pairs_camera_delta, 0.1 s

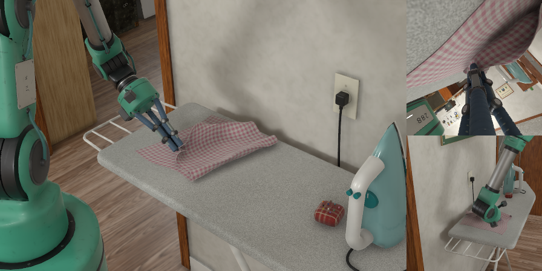R -71 26 1668, 61 76 -20, 71 -43 56, 6. Camera 1845, -6 -84 -55

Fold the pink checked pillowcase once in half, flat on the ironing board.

position x=-34 y=+7 z=+0 rotation rx=+0.0 ry=-0.1 rz=+0.9 grip=-6
